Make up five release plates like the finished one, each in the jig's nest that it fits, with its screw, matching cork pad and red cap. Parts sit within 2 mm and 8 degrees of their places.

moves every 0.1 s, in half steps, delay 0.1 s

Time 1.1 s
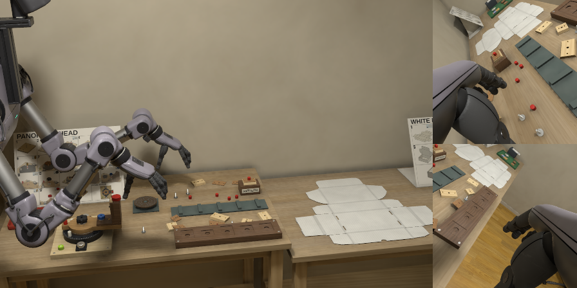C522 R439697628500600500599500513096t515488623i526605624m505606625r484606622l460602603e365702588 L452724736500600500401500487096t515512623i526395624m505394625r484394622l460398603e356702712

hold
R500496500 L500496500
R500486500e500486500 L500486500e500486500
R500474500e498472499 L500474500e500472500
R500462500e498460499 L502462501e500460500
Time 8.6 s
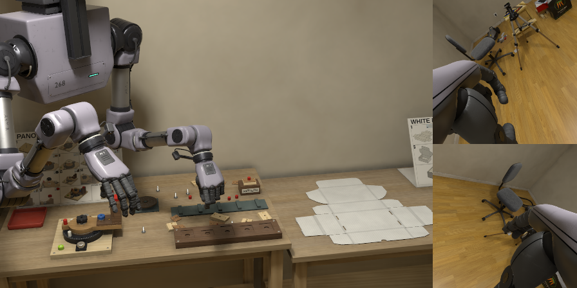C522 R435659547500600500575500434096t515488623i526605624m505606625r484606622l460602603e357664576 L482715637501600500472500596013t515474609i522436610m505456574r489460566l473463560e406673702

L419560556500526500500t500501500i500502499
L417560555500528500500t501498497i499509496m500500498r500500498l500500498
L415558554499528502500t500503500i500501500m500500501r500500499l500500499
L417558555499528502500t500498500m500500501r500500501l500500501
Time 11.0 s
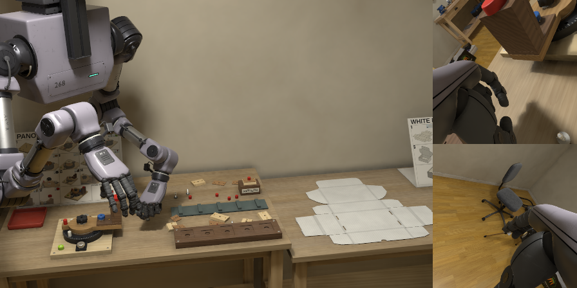C522 R435659547500600500575500434096t515488623i526605624m505606625r484606622l460602603e357664576 L437747681500600500550499586005t516468608i522439609m505456574r489460566l473463559e396660743

L551500569500518500500
L547498561500518500500
L541498551500518500500
L533504539500516500500
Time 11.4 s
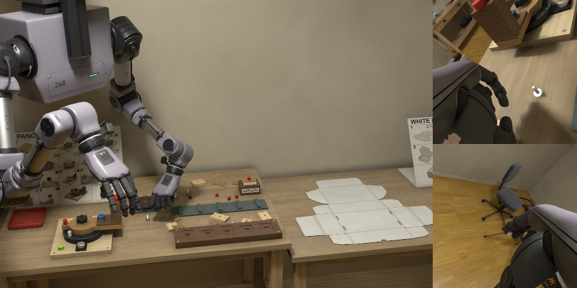C522 R435659547500600500575500434096t515488623i526605624m505606625r484606622l460602603e357664576 L447747695500600500561500579005t516468608i522439609m505456574r489460566l473463559e412656754

L522510525500512500500
L511510513500508500500
hold
L500502500
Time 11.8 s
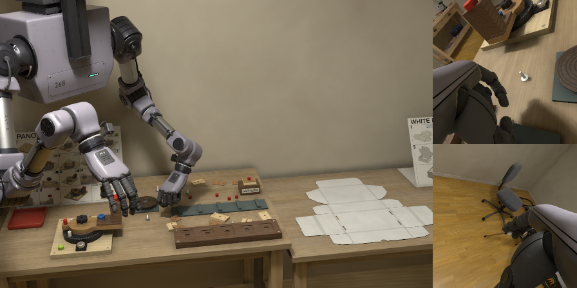C522 R435659547500600500575500434096t515488623i526605624m505606625r484606622l460602603e357664576 L451749699500600500568500574005t516468608i522439609m505456574r489460566l473463559e416655755

hold
hold
L492500498
L480500495
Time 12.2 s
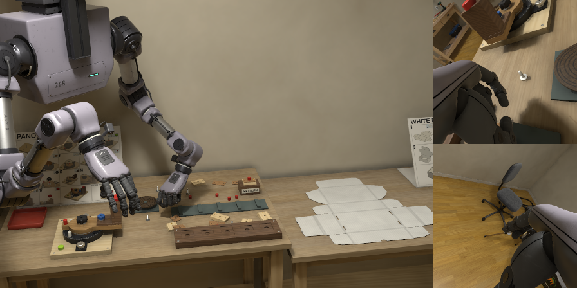C522 R435659547500600500575500434096t515488623i526605624m505606625r484606622l460602603e357664576 L451749699500600500568500574005t516468608i522439609m505456574r489460566l473463559e416656754

L464502490
L452502487
L442502483
L436500482
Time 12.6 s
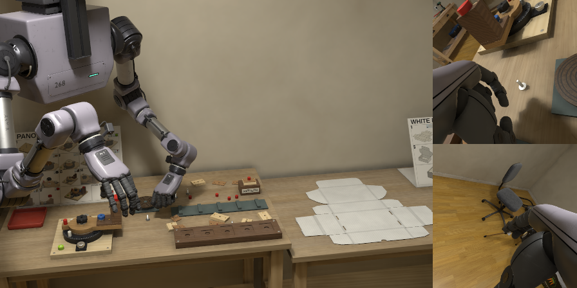C522 R435659547500600500575500434096t515488623i526605624m505606625r484606622l460602603e357664576 L443749697500600500568500574005t516468608i522439609m505456574r489460566l473463559e406656752

L442498481
L454498483
L470506488
L478512494
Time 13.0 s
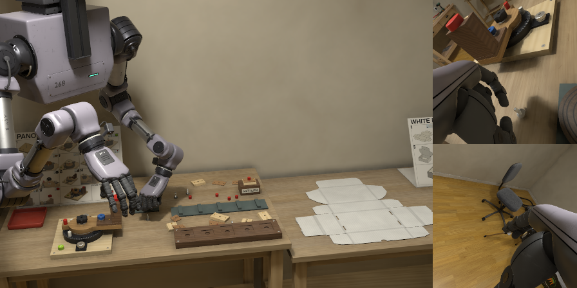C522 R435659547500600500575500434096t515488623i526605624m505606625r484606622l460602603e357664576 L432749693500600500567500574005t516468608i522439609m505456574r489460566l473463559e396656747

hold
L498502499
hold
hold
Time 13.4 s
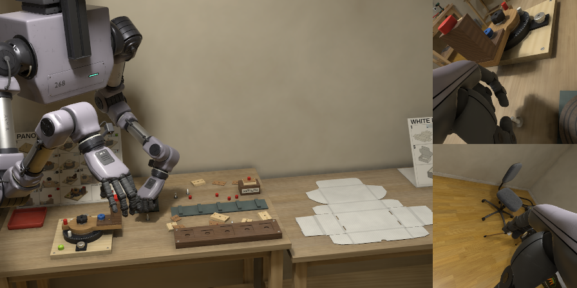C522 R435659547500600500575500434096t515488623i526605624m505606625r484606622l460602603e357664576 L430750693500600500568500574005t516468608i522439609m505456574r489460566l473463559e394657746

L500514500
L500526500
L501528498
L501524498t500499500i500501500
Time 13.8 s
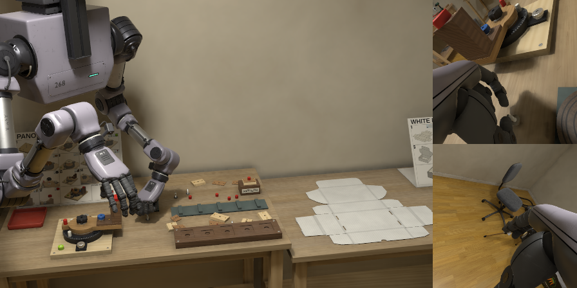C522 R435659547500600500575500434096t515488623i526605624m505606625r484606622l460602603e357664576 L430755693500600500568500574005t516468608i522439609m505456574r489460566l473463559e395659744

L500520500t500496500i500504500
L499514502
Lt500496500i500504500
Lt500497500i500504500
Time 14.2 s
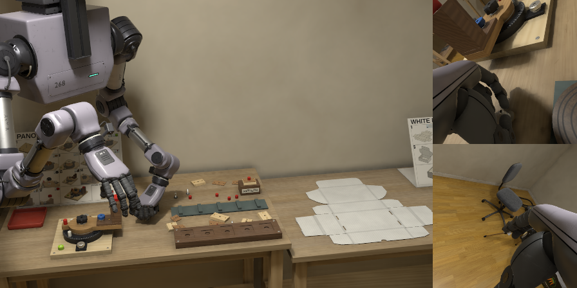C522 R435659547500600500575500434096t515488623i526605624m505606625r484606622l460602603e357664576 L430758693500600500567500574000t516464608i522443609m505456574r489460566l473463559e396660743

L500500500t500497500i500504500
Lt500497500i500504500
Lt500500499i500501500
Lt501498498i500502498m500500498r500500498l500500499
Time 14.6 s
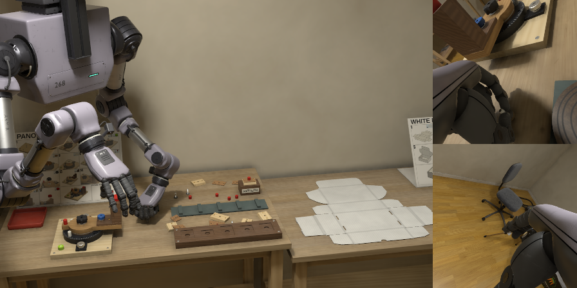C522 R435659547500600500575500434096t515488623i526605624m505606625r484606622l460602603e357664576 L430758693500600500568500574000t515462609i521446610m505456574r489460566l473463559e396660743

L500492500t501495497i500504497m500500497r500500497l500500497
L504482498m500500497r500500497
L510470492i500505497m500500497r500500497l500500497
L520462482t501495498m500500497r500500497l500500498
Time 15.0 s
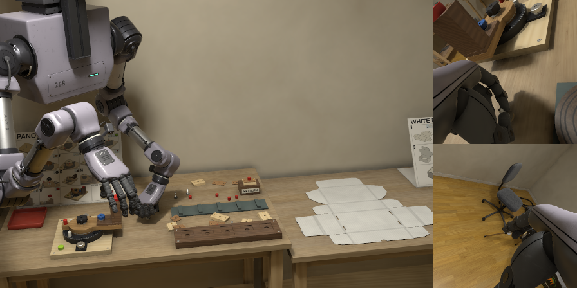C522 R435659547500600500575500434096t515488623i526605624m505606625r484606622l460602603e357664576 L431754692500600500568500574000t515462607i521446609m505456571r489460563l473463556e396659744

L535464465m500500497r500500497l500500498
L549474450m500500497r500500497l500500498
L562486437m500500497r500499497l500499498
L571496433m500500497l500499498
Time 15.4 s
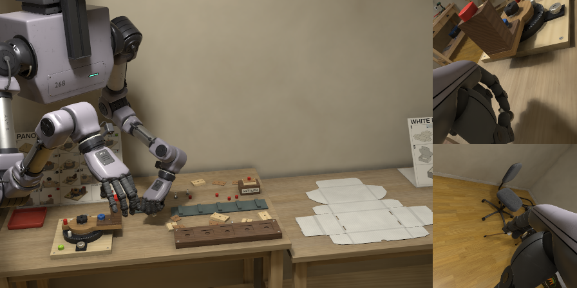C522 R435659547500600500575500434096t515488623i526605624m505606625r484606622l460602603e357664576 L440748683500600500568500574000t515462607i521446609m505456567r489460559l473462554e401663739

L573500430m500500497r500499498l500499498
L573502430
L574500428m500499498r500499499l500499499
L572498432
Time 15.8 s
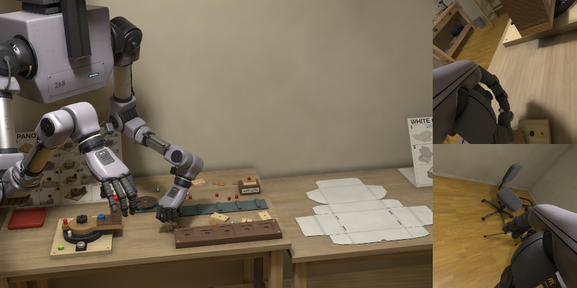C522 R435659547500600500575500434096t515488623i526605624m505606625r484606622l460602603e357664576 L456749668500600500568500574000t515462607i521446609m505456563r488458557l473461552e413671724

L561498443
L550500456
L535506470
L521510480
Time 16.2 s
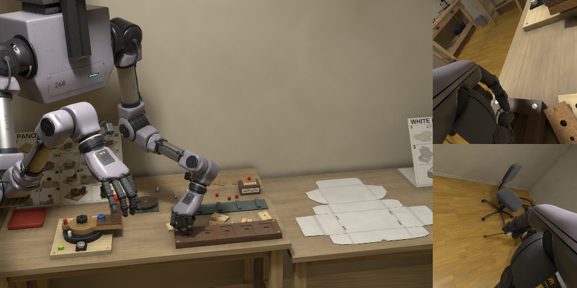C522 R435659547500600500575500434096t515488623i526605624m505606625r484606622l460602603e357664576 L467749658500600500568500574000t515462607i521446609m505455563r488458556l472461551e423674713

L510508492
L504504498500500500500
hold
hold
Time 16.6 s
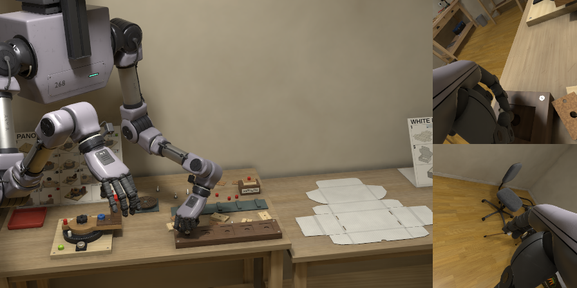C522 R435659547500600500575500434096t515488623i526605624m505606625r484606622l460602603e357664576 L469750656500600500568500574000t515462607i521446609m505455563r488458556l472461551e424674712

L499504502
L498510503
L498508503
hold
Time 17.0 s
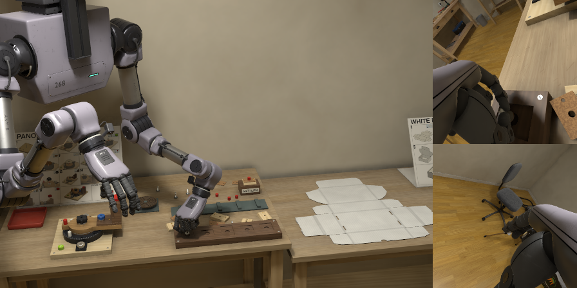C522 R435659547500600500575500434096t515488623i526605624m505606625r484606622l460602603e357664576 L468751657500600500568500574000t515462607i521446609m505455563r488458556l472461551e424674712

hold
L502506501
L503510502
L502508501
L499504497
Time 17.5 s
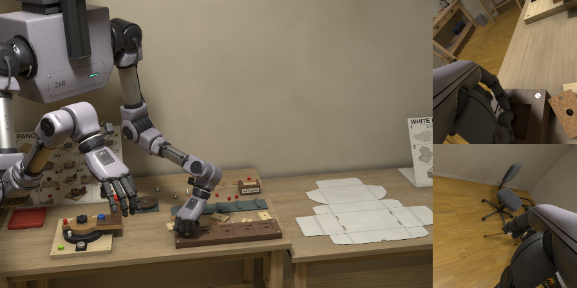C522 R435659547500600500575500434096t515488623i526605624m505606625r484606622l460602603e357664576 L469753657500600500568500574000t515462607i521446609m505455563r488458556l472461551e425674711

L499504497
L500504500t501496499i500505498r500499499l500499499
L502502501t500499499i500502499r500499500l500499500
Lt500501500i500499500r500501500l500501500
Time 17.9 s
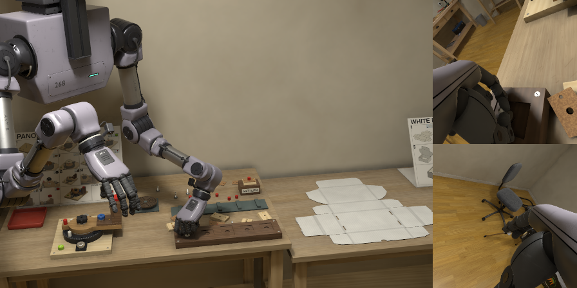C522 R435659547500600500575500434096t515488623i526605624m505606625r484606622l460602603e357664576 L468754657500600500568500574000t515462608i521447609m505455563r488457556l472460551e425674711

L501496498r500501501l500501501
L500494500t500501500i500498500
L500494500t500501500
L500498500t500503500i500497500
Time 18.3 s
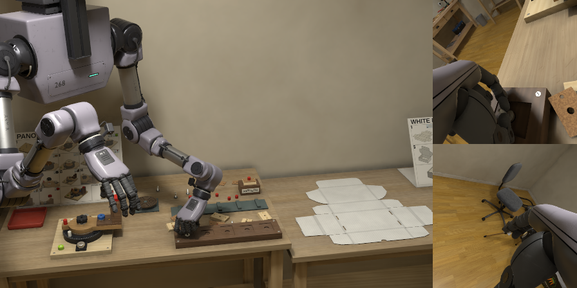C522 R435659547500600500575500434096t515488623i526605624m505606625r484606622l460602603e357664576 L469753657500600500568500574000t515463608i522445609m505455563r488458557l472461552e425674711

Lt500503500i500496500m500501503r500501502l500501502
Lm500501506r500501505l500501504
Lt500502500i500498500m500500506r500502506l500501505
L500498500t500501501m500500506r500501506l500501505
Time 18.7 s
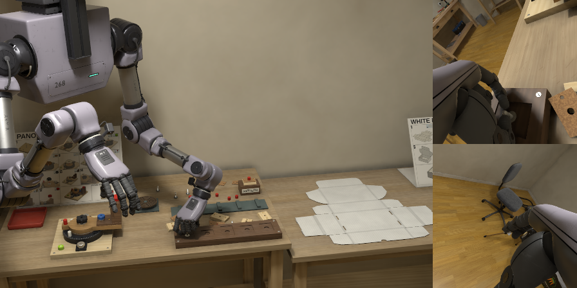C522 R435659547500600500575500434096t515488623i526605624m505606625r484606622l460602603e357664576 L469753657500600500568500574002t515466608i522441609m505456567r489459560l473462555e425674711

L500490500m500500505
L497482501m500501504r500500503l500500502
L499476502
L501474503500502500500t500501500i500499501
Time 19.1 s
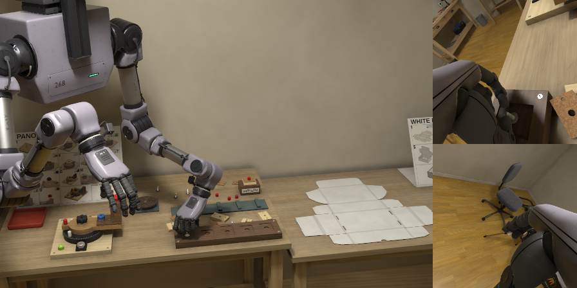C522 R435659547500600500575500434096t515488623i526605624m505606625r484606622l460602603e357664576 L468750657500600500568500574003t515467609i522441609m505457573r489460566l473462559e424674712

L499482513500510500500m500500501
L494492529500520500500
L490498550500528500500
L488500570500532500500
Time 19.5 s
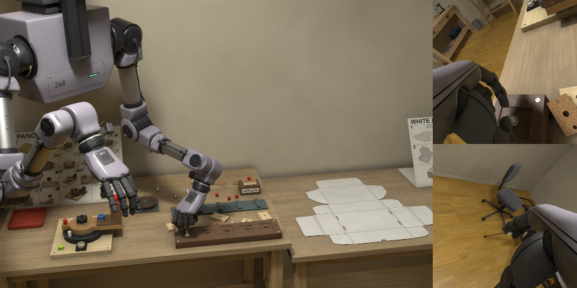C522 R435659547500600500575500434096t515488623i526605624m505606625r484606622l460602603e357664576 L468747661500600500574500567004t515468609i522440610m505457574r489460566l473462559e424673716

L482500590500534500500
L478500604502534501500
L477500610502536501500
L476500612499536502500
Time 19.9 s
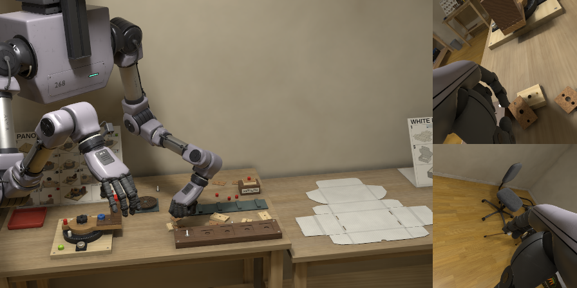C522 R435659547500600500575500434096t515488623i526605624m505606625r484606622l460602603e357664576 L464747681501600500589499546004t515468609i522440610m505457574r489460566l473462559e424669731

L478500609499534502500
L480498610502534501500
L479496607502534501500
L477496610500534500500
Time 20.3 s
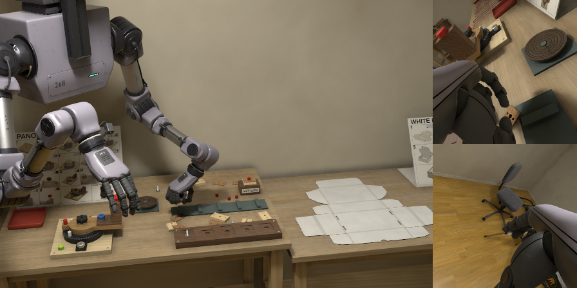C522 R435659547500600500575500434096t515488623i526605624m505606625r484606622l460602603e357664576 L459746704500600500598500521004t515468609i522440610m505457574r489460566l473462559e424661747

L476498607500534500500
L478500601500534500500
L483508586500532500500
L485518571502532501500
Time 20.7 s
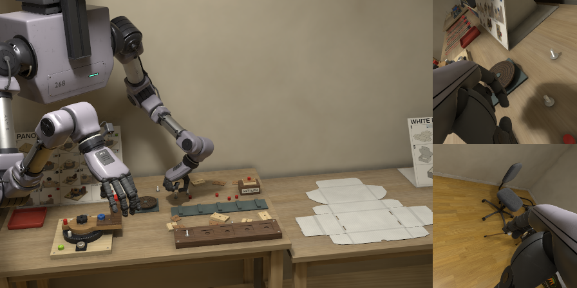C522 R435659547500600500575500434096t515488623i526605624m505606625r484606622l460602603e357664576 L454746726500600499600500497004t515468609i522440610m505457574r489460566l473462559e423652758

L489522545503528499500
L493520526501520498500
L497512512500510500500
hold
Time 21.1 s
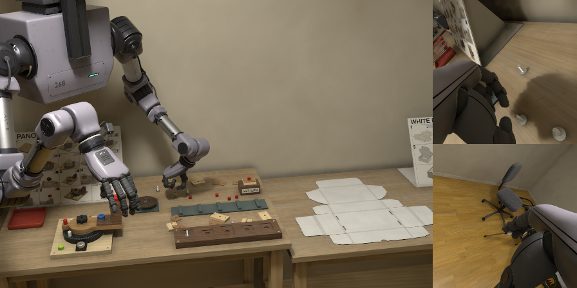C522 R435659547500600500575500434096t515488623i526605624m505606625r484606622l460602603e357664576 L452750735500600499598500479004t515468609i522440610m505457574r489460566l473462559e421654757

hold
hold
L501514503
L501526503
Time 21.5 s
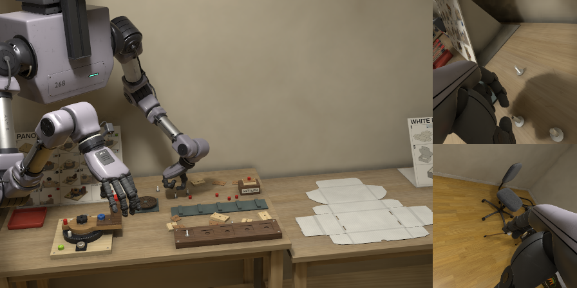C522 R435659547500600500575500434096t515488623i526605624m505606625r484606622l460602603e357664576 L452751735500600500598500479004t515468609i522440610m505457574r489460566l473462559e420654756

L500530500
L501524498t501498500i500502500
L501518498t501494500i500505500
L500512500i499506500
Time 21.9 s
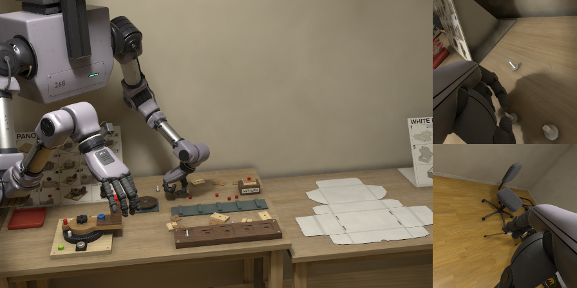C522 R435659547500600500575500434096t515488623i526605624m505606625r484606622l460602603e357664576 L453756735500600499598500479003t515467609i522441610m505457574r489460566l473462559e420658752

Lt500496500i500506500
L500502500t500497500i500506500
Lt500501499i500501499
Lt501498498i500503497m500500498r500500498l500500499
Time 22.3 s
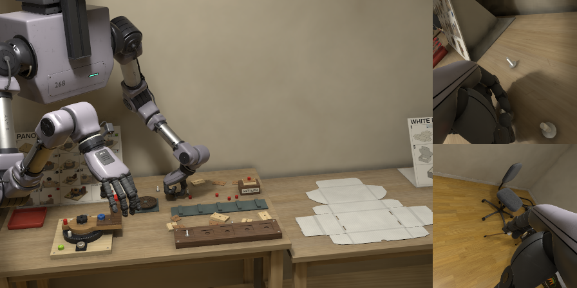C522 R435659547500600500575500434096t515488623i526605624m505606625r484606622l460602603e357664576 L452757736500600500598500479000t515462609i521447611m505457574r489460566l473462559e420658751

Lt501497497i500504496m500500497r500500497l500500497
Lt501495498i500505498m500500497r500500497
L500492500m500500497r500500497l500500498
L501482498m500500497r500500497l500500498
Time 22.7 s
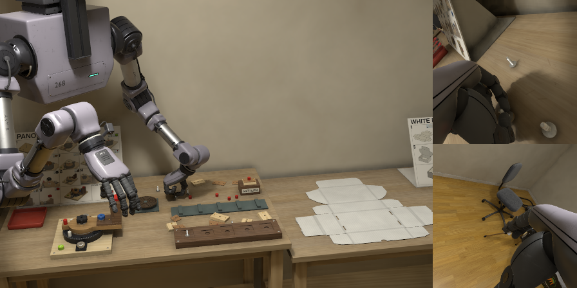C522 R435659547500600500575500434096t515488623i526605624m505606625r484606622l460602603e357664576 L452757735500600500598500479000t516462608i521447610m505457571r489460563l473462556e420658752

L506470490500496500500t501495498i500505497m500500497r500500497l500500498
L510460476500492500500m500500497r500500497l500500498
L520462456500488500500t501494498i500506497m500500497r500499497l500499498
L528472440500486500500i500506496m500500497l500499498
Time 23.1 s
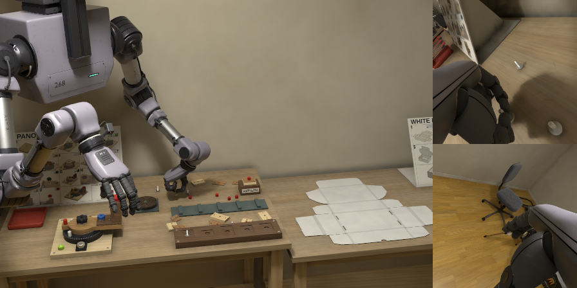C522 R435659547500600500575500434096t515488623i526605624m505606625r484606622l460602603e357664576 L454750732500600500598500482000t515462608i521448610m505457567r489460559l473462554e422655755

L534486422500484500500t501493497i499507496m500500497r500499498l500499498
L536496414500484500500r500499498l500499498
L539502409500484500500m500499498r500499499
L540502407500484500500r500498499l500499499
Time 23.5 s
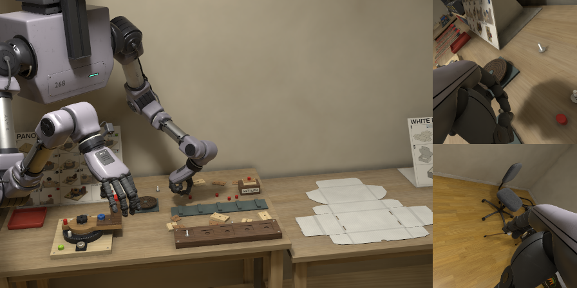C522 R435659547500600500575500434096t515488623i526605624m505606625r484606622l460602603e357664576 L461748715500600500600500494000t515462608i521447610m505456564r488458556l472461551e426663744

L541500406500484500500
L541500406500486500500
L541500406500486500500
L540500407500484500500
